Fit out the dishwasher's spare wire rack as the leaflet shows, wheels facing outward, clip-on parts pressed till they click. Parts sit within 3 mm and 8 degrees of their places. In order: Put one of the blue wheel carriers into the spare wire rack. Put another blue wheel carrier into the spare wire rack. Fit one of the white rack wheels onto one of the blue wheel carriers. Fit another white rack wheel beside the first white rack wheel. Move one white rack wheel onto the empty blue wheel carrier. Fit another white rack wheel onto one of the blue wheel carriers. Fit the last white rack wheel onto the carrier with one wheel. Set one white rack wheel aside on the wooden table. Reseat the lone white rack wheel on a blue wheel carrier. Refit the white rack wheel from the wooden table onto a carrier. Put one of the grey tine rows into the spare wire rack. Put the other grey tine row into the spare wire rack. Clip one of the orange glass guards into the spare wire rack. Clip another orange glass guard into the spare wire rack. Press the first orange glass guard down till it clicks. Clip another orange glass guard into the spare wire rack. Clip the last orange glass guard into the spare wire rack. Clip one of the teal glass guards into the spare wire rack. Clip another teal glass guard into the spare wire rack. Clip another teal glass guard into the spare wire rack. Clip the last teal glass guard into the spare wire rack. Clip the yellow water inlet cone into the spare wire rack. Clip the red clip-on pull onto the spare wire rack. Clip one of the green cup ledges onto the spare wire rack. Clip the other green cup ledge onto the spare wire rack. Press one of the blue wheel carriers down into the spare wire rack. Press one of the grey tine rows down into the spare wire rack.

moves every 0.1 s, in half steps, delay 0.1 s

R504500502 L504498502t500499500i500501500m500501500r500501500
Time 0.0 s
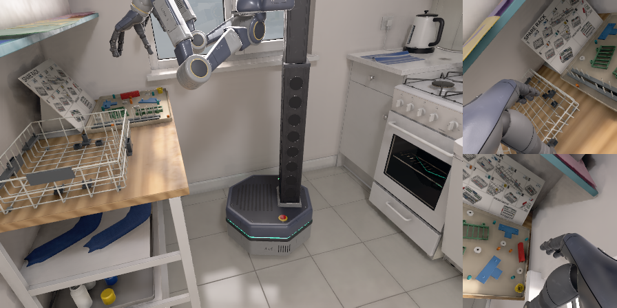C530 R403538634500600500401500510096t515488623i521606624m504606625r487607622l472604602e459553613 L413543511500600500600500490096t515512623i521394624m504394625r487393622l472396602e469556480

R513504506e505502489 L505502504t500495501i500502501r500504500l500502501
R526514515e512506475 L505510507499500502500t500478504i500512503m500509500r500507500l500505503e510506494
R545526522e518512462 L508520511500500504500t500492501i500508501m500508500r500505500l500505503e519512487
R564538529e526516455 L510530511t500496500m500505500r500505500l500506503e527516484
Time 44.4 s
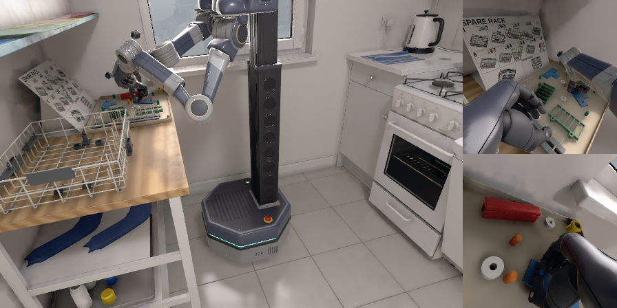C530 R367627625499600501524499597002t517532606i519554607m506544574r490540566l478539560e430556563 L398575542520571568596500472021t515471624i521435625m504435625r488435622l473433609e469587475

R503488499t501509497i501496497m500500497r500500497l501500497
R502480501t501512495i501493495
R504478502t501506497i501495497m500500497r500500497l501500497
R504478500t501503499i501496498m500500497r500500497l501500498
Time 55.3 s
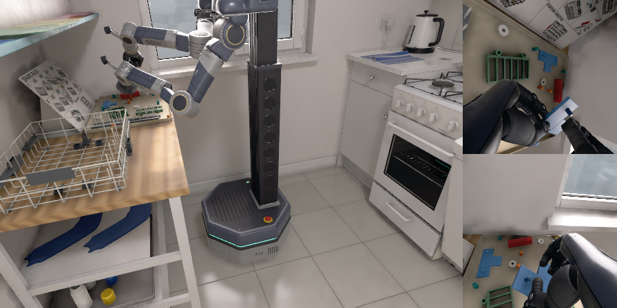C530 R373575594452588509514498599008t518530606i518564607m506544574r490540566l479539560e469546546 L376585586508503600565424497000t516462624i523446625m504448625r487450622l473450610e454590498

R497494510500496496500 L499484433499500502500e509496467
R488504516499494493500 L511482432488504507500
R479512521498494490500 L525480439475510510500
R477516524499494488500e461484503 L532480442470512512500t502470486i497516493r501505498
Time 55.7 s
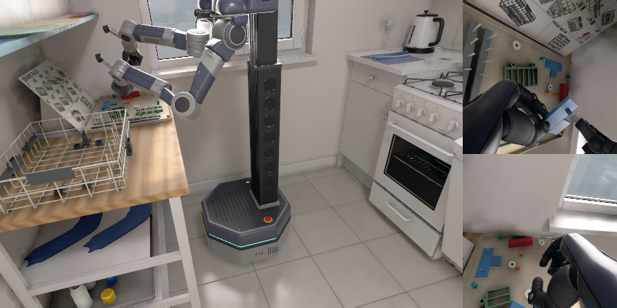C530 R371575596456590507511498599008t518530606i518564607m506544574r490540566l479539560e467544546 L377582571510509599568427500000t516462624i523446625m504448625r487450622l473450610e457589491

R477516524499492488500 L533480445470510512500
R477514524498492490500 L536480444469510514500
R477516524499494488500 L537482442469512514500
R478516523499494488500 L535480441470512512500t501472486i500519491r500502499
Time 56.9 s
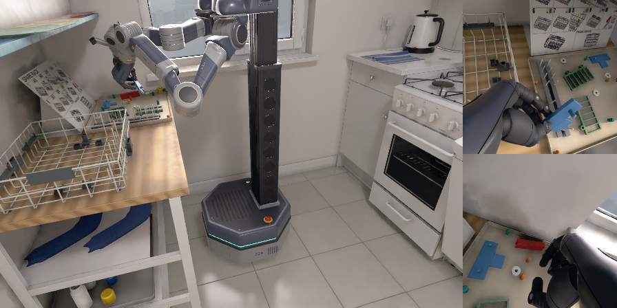C530 R355587610480598499494500600008t518530606i518564607m506544574r490540566l479539560e441538552 L399573531518573566588458522000t519464625i528449625m504449625r488450622l473450610e463575467

R475520506501494494500 L512498437470512512500
R475522501501494494500 L511506436470510512500
R475524501501494494500e472504517 L512510435470510512500i492515492e533486474
R475524501501494494500 L512510433472512513500e539488474
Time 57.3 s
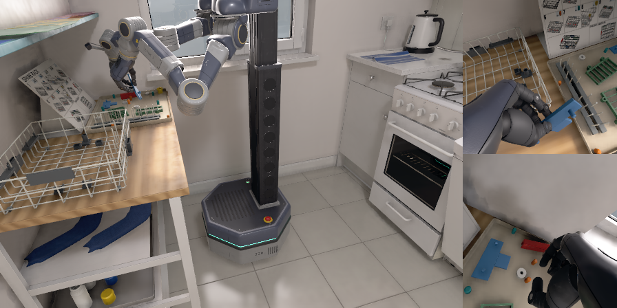C530 R350592611487599499490500599008t518530606i518564607m506544574r490540566l479539560e435539556 L402574516515587547593472523000t519464624i527449625m504449625r488451622l473450610e468571461

R472522502500494496500 L511508430472510513500e542492478
R474522503500494496500 L511508432470510512500e540494482
R474522503500494496500 L508506433470510512500e539496483
R475524501501494494500 L508506433470510512500e543498485
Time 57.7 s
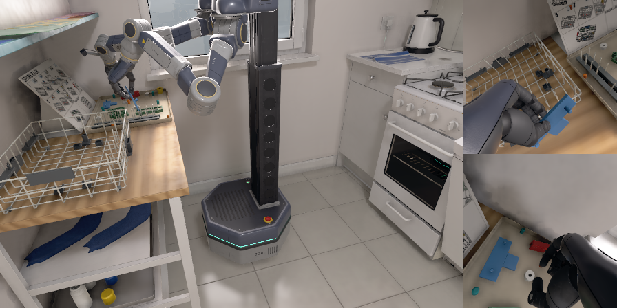C530 R344597611491600499485500599008t518530606i518564607m506544574r490540566l479539560e429540560 L403577499509596525597486520000t517462624i521446625m504449624r488453621l473450610e477569456

R474524499501494494500 L510506434470510512500t498471486i499517492e546502487
R474522499500494496500 L512508435470510512500e547504489
R474522499500494496500 L509512435472510513500e549510495
R473522500500494496500 L501528443483506507500t497471486i497518491m501506497r501504497e545520504
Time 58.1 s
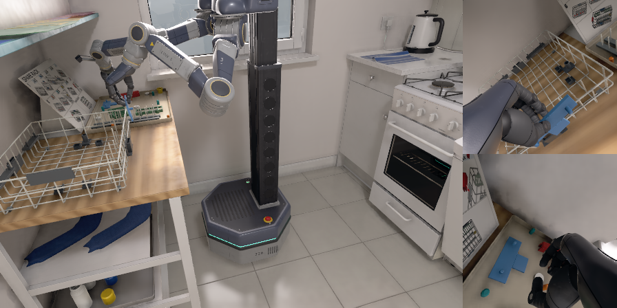C530 R338602611496600499481500598008t518530606i518564607m506544574r490540566l479539560e423543565 L405579483501600502599499514000t517462624i523446625m504449625r488452621l473450610e487569453

R473522500500494496500 L495546451e536528513
R479520501502494496500 L493546463e527526513
R486514502502496496500 L497534474i502516493m501506498r500501499e518518509
R495506502 L500516487499500502500
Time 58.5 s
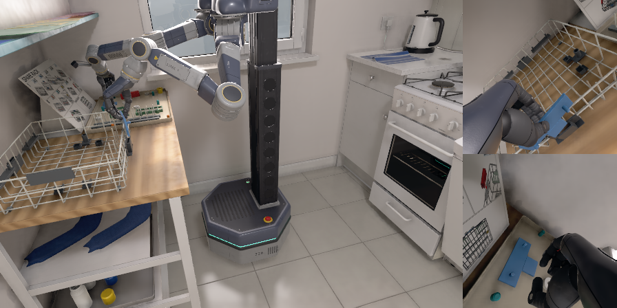C530 R333607610499600500477499597008t518530606i518564607m506544574r490540566l479539560e418545571 L404588473499600498599501512000t515462624i517445625m504449625r489454619l473450610e495574455

L501504498
Lt498472487i499518492
R503500504
hold
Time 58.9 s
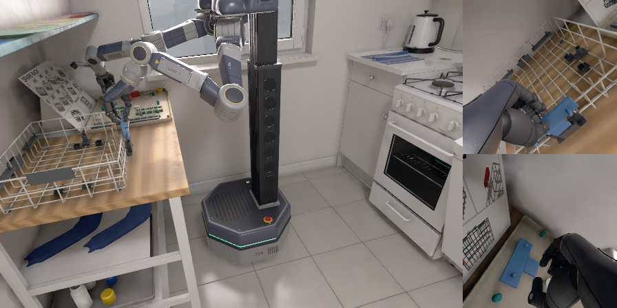C530 R332607610500600500476500597008t518530606i518564607m506544574r490540566l479539560e417545572 L404589471498600498599502512000t515462624i525447625m505448626r488449621l473450610e497576456

Lt499470486i494517492m500507497r501507496
R501498503
L503496504t501470486i496515493m500506497
Li502513494r500504498
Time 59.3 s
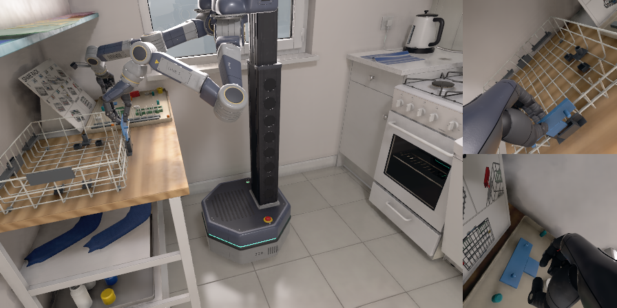C530 R332608610500600500476500597008t518530606i518564607m506544574r490540566l479539560e417546573 L403589472498600498599502512000t512463624i517447625m505448626r488451620l473450610e497576456

Lt503470486i500515493r500503498
Li495516492r501505497
Lt503471486i499516493m500507496
L501500503
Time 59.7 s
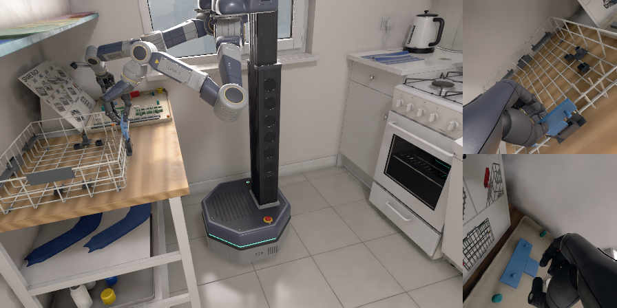C530 R332607610500600500476500597008t518530606i518564607m506544574r490540566l479539560e417546573 L404589472498600498599502512000t513463624i524447625m505448626r488449620l473450610e497576456

L500504504504498502500t503470486i496517492r500505498
L500506504505498503500t504471486i499516492r500504498
L500506504504498502500i501515493
L500506504504498502500
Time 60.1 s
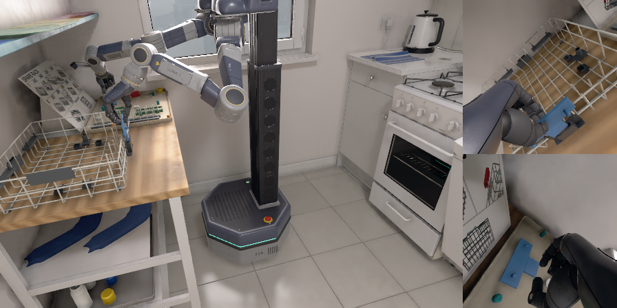C530 R332607610500600500476500597008t518530606i518564607m506544574r490540566l479539560e417546573 L403590472497600500599503513000t514462624i519446625m505448626r488451620l473450610e497577457

Li500517493
hold
hold
L501494503t503472487i497518491m500508496
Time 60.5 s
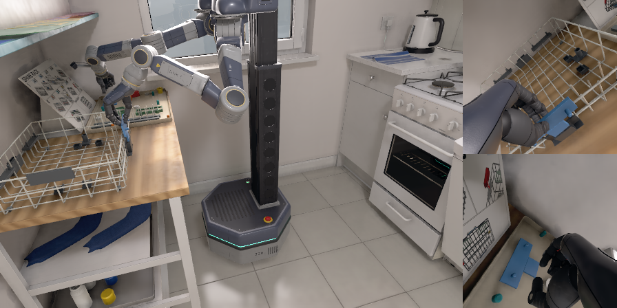C530 R332607610500600500476500597008t518530606i518564607m506544574r490540566l479539560e417546573 L403591472496600501599503514000t515462624i523446626m505448626r488450620l473450610e498578457

L501490503
hold
hold
hold
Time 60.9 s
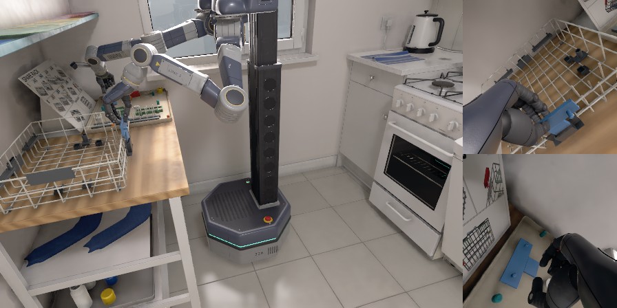C530 R332607610500600500476500597008t518530606i518564607m506544574r490540566l479539560e417546573 L403590472496600501599503514000t516463624i525447625m505448626r488449620l473450610e497577457

Lt502475489i495515493m500506497
Lt501478491i495513494m500505498r501504498
Lt501480492i495512495
Lt501481493i495510495m500504498
Lt501483494i497510496r500503499
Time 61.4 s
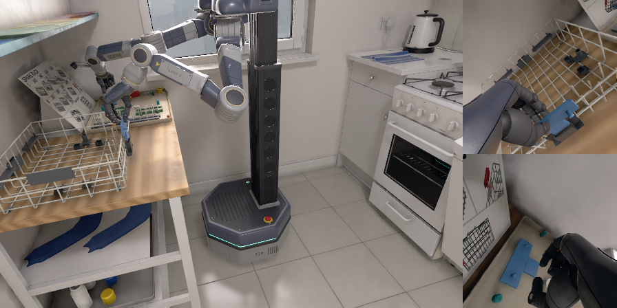C530 R332607610500600500476500597008t518530606i518564607m506544574r490540566l479539560e417546573 L403590472496600501599503514001t516463624i523447625m504448626r488449620l473450610e497577457

Lt501484494i498509496r500502499
Li500509497
Lt501485495i500509497
Lt501486495i500509497
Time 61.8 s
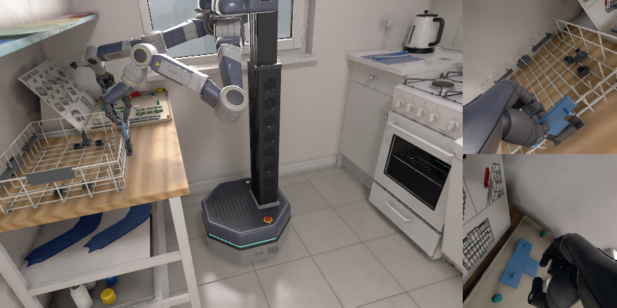C530 R332607610500600500476500597008t518530606i518564607m506544574r490540566l479539560e417546573 L403590472496600501599503514001t515463624i520445625m504448626r488450620l473450610e497577457

Lm500503498
Lr500501500
hold
hold
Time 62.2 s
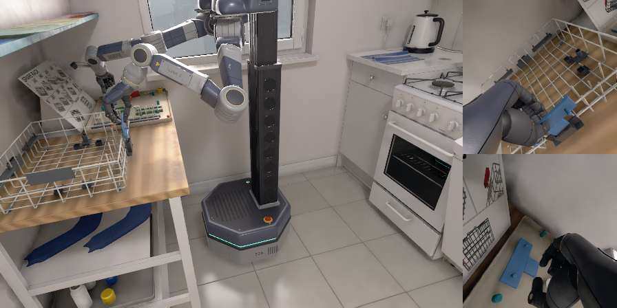C530 R332607610500600500476500597008t518530606i518564607m506544574r490540566l479539560e417546573 L403590472496600501599503514001t515463624i521445626m504448626r488450620l473450610e497577457

L502500501498504499500
L503502499497508501500
L505502498497508501500
L504502500497508501500
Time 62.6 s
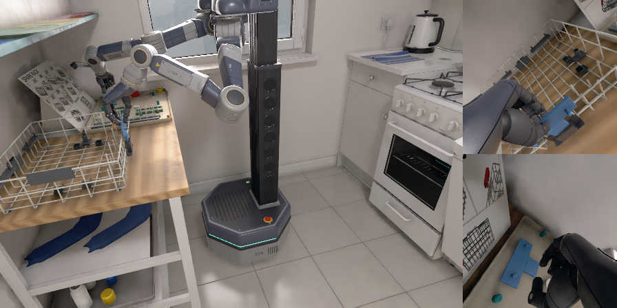C530 R332607610500600500476500597008t518530606i518564607m506544574r490540566l479539560e417546573 L403591472496600500599504510001t515463624i521445626m504448626r488450620l473450610e498577457

L504500502499506502500
L502498501
hold
hold
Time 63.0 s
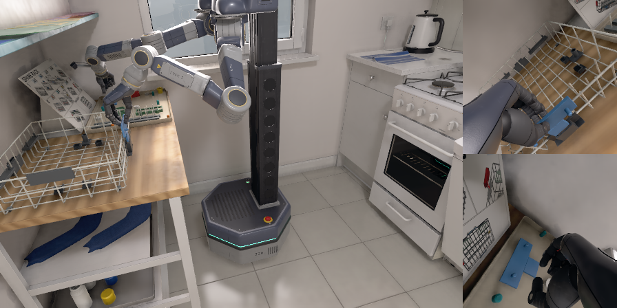C530 R332607610500600500476500597008t518530606i518564607m506544574r490540566l479539560e417546573 L403591472496600500600504507001t515463624i521445626m504448626r488450620l473450610e499578457

L500496504
L499496506
hold
hold
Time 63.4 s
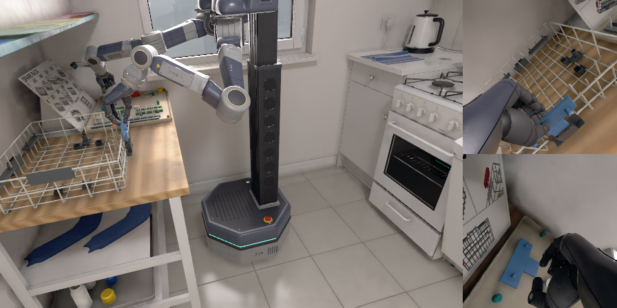C530 R332607610500600500476500597008t518530606i518564607m506544574r490540566l479539560e417546573 L403591472496600500600504507001t515463624i521445626m504448626r488450620l473450610e498578457

L503500504
L503502504
L504506502
L502506501
L501506503
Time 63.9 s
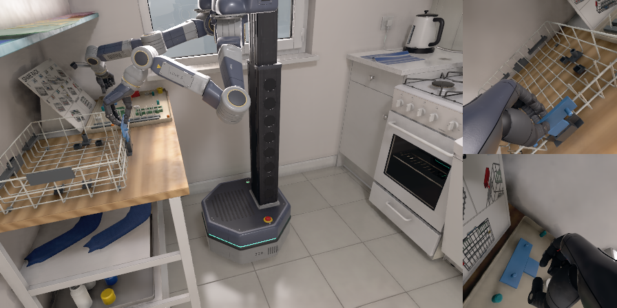C530 R332607610500600500476500597008t518530606i518564607m506544574r490540566l479539560e417546573 L403592472496600500600504507001t515463624i521445626m504448626r488450620l473450610e499578458

L501508503
hold
hold
L503498504
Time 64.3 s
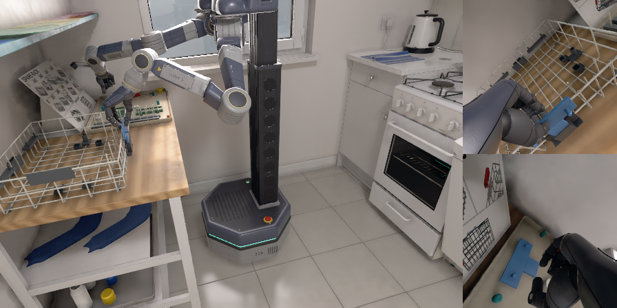C530 R332607610500600500476500597008t518530606i518564607m506544574r490540566l479539560e417546573 L403593472496600500600504507001t515463624i521445626m504448626r488450620l473450610e499579458

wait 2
L501498503
L501500503
L501502503
L501504503
L501506503
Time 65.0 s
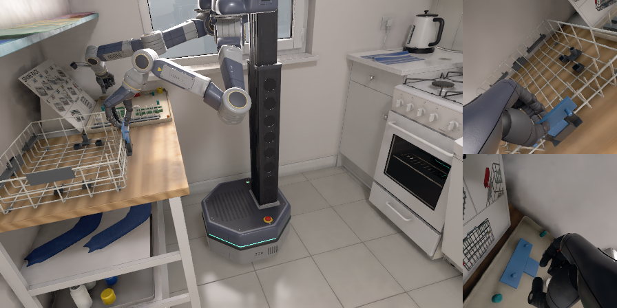C530 R332607610500600500476500597008t518530606i518564607m506544574r490540566l479539560e417546573 L403594472496600500600504507001t515463624i521445626m504448626r488450620l473450610e499580459

L501504503t500493498i499505498m500502499r500501500
Lt500501500i500501500m500500501r500501500
Lt500501500i500498500m500498500r500498500l500498500
Lt500502500i500497500m500497500r500496500l500497500
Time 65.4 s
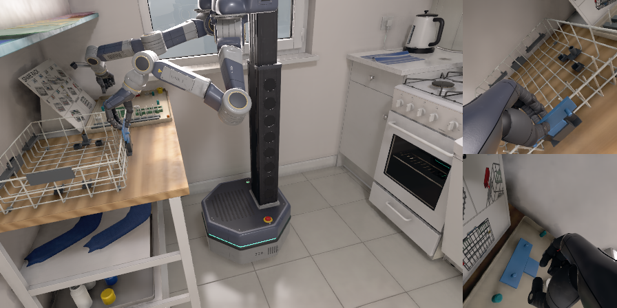C530 R332607610500600500476500597008t518530606i518564607m506544574r490540566l479539560e417546573 L403595472496600500600504507003t515464624i521445626m504447626r488450620l473450610e499580459

Lt500503500i500496500m500496500r500495500l500495500
Lt500505500i500495500m500492500r500492501l500492500
Lt500502500r500493501l500489500
Lr500494501l500492500
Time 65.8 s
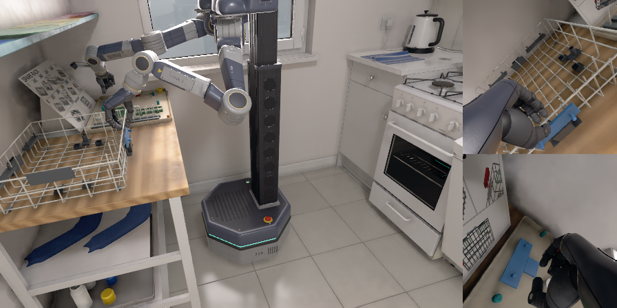C530 R332607610500600500476500597008t518530606i518564607m506544574r490540566l479539560e417546573 L403595472496600500600504507011t515467624i521441626m504442626r488445620l473445609e499580459

Lm500499500l500495500
hold
hold
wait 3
L504494502
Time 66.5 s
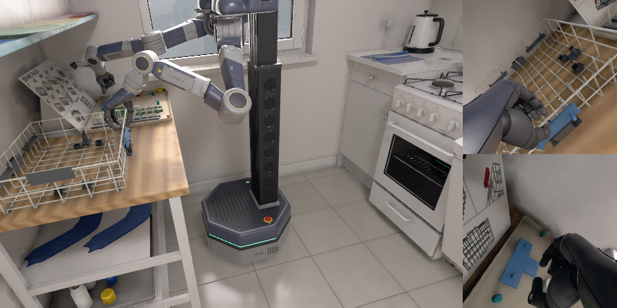C530 R332607610500600500476500597008t518530606i518564607m506544574r490540566l479539560e417546573 L403595472496600500600504507015t515468624i521438626m504438626r488439621l473436610e499580459

L504488502
L501482503
L502480505
L505480504500496500500
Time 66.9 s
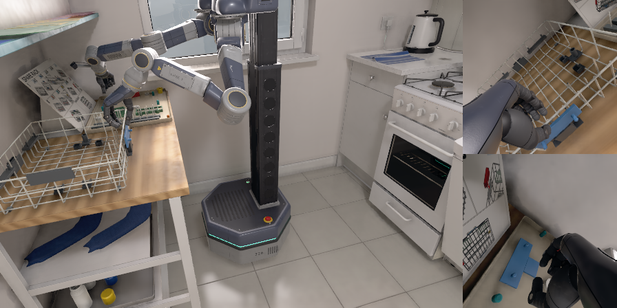C530 R332607610500600500476500597008t518530606i518564607m506544574r490540566l479539560e417546573 L403592472496600500600504507015t515468624i521438626m504438626r488439621l473436610e499579458

L506482505499490497500t500499500i500501500m500501500l500501500e490484489
L508486506500482496500e487484489
L512490508500478496500
L510494507500480496500
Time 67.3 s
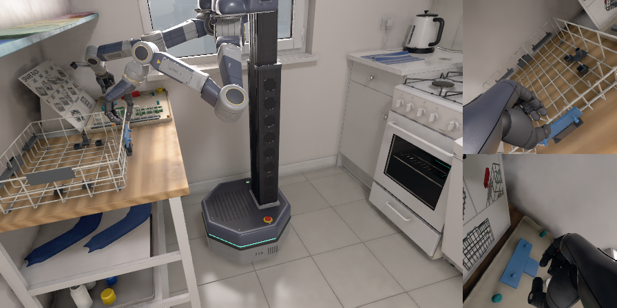C530 R332607610500600500476500597008t518530606i518564607m506544574r490540566l479539560e417545573 L404589473498600500599502517013t515467624i521439626m504439626r488439621l473437609e497576456

L507494508499484497500
L505496504
hold
hold
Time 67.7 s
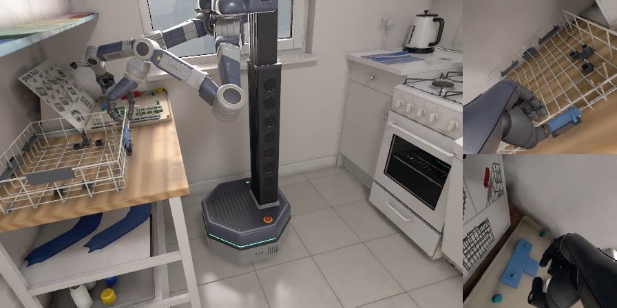C530 R332607610500600500476500597008t518530606i518564607m506544574r490540566l479539560e417545573 L406588474499600499597501526013t515467624i521439626m504439626r488439621l473437609e495576456

hold
L505508504501500498500t500499500i500501500m500501500r500501500l500501500
L506516505t499500500i500502500r500502500
L506520505t500495499i500504499m500502499
L505520504t500499500i500501500m500501500
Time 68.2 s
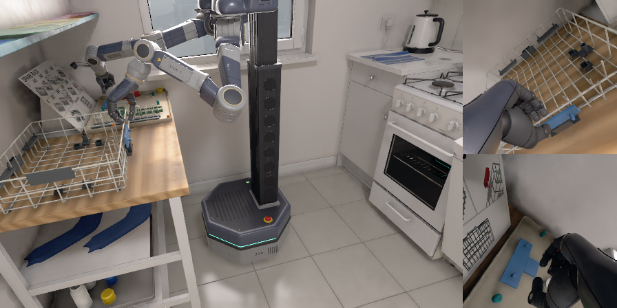C530 R332607610500600500476500597008t518530606i518564607m506544574r490540566l479539560e417545573 L406590474500600500597500526012t515466624i521440626m504440626r488440621l472438609e496577457

L504518502
L504518502i500499500
hold
L501502503
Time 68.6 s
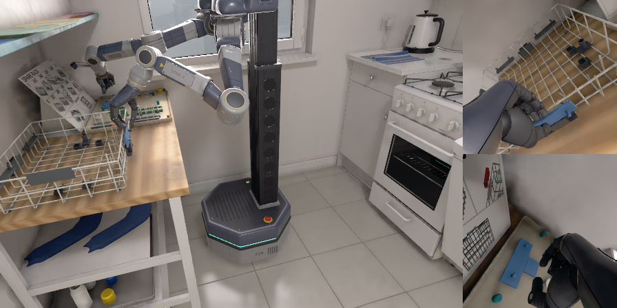C530 R332607610500600500476500597008t518530606i518564607m506544574r490540566l479539560e417545573 L407595474500600500597500526009t515465624i521441626m504441626r488441621l472438609e498580459

hold
hold
L503502504
L503506504
L502508501
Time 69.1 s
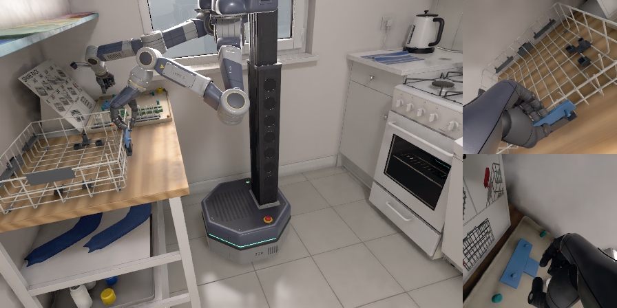C530 R332607610500600500476500597008t518530606i518564607m506544574r490540566l479539560e417545573 L407596475500600500597500526009t515465624i521441625m504441626r488441621l472438609e498581460

L502508501
L502508501
L501508503
R501500503
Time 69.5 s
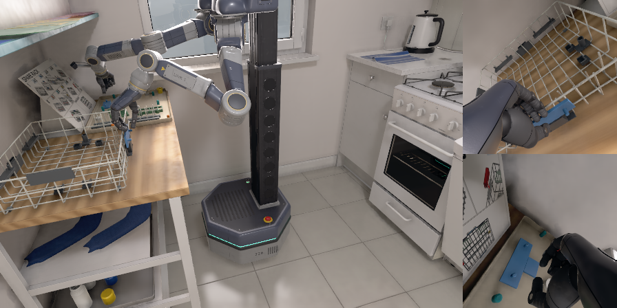C530 R332607610500600500476500597008t518530606i518564607m506544574r490540566l479539560e417545573 L407597474500600500597500526009t515465624i521442625m504442625r488441621l472438609e499582460

R501500503 Lm500499500
Li501498501
Li501497501m500498500
hold
L501508503i500496502m500498501
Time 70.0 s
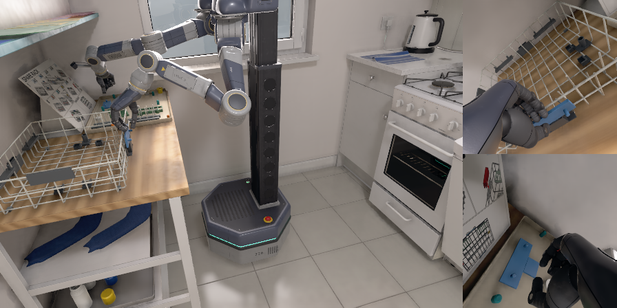C530 R332607611500600500476500597008t518530606i518564607m506544574r490540566l479539560e417546573 L407597474499600500597501526008t515465624i521443625m504442625r488441621l472438609e499582461

L501510503i500495502
L501514503e497498496
L501516503500500496500e499498497
Li500494502e499502502
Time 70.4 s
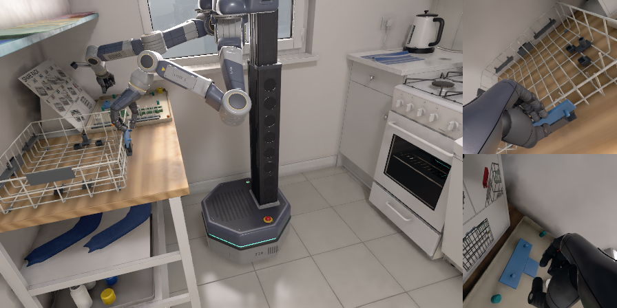C530 R332607611500600500476500597008t518530606i518564607m506544574r490540566l479539560e417546573 L406597474499600499597501526008t515465624i521444625m504441625r488441621l472438609e499581460

Li500493502
Li500492502
L504518502
L504516502i501491502m500498501
L504510502i501490502
L501500503t500501500i501489502m500497501r500499500l500499500
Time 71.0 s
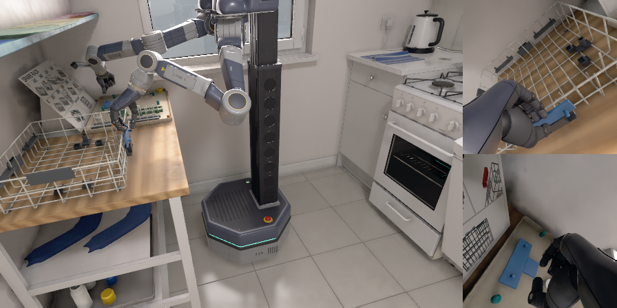C530 R332607611500600500476500597008t518530606i518564607m506544574r490540566l479539560e417546573 L406597474499600499597501526008t515465624i521444624m504441625r488441621l472438609e499581460

L501488503i501489502
L501476503t500505500i500488502m500494501r500495500l500495500
L500476500t500513500i500482500m500488500r500487500l500490500
L497486501t500519500i500484498m500485499r500481500l500487501
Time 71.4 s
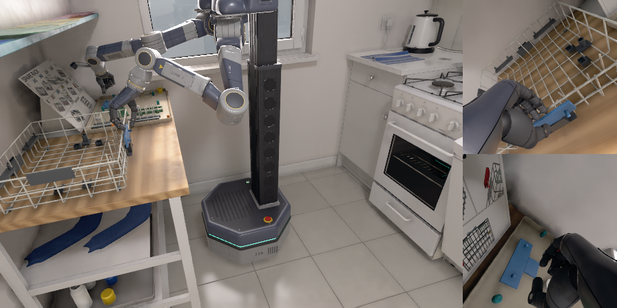C530 R332608610500600500476500597008t518530606i518564607m506544574r490540566l479539560e417546573 L406595474501600500597499526018t515467624i522432627m504437626r488439621l472436610e497580459

L497508501i500493498m500487499l500487500
L500526500i500500499l500490499
L502532501m500497500e514514509
L502530501
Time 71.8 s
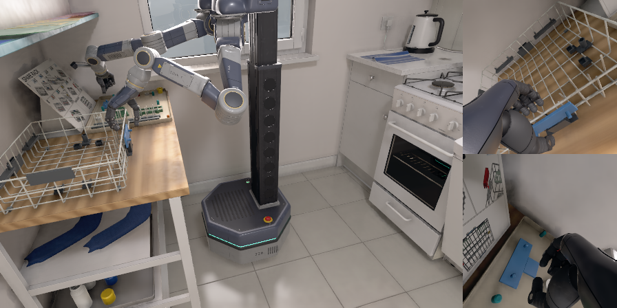C530 R332607611500600500476500597008t518530606i518564607m506544574r490540566l479539560e417545573 L406596474501600500597499526050t515485624i521419625m504421625r488420621l472421610e497580459

L502526501
L501518503
L501510503
hold
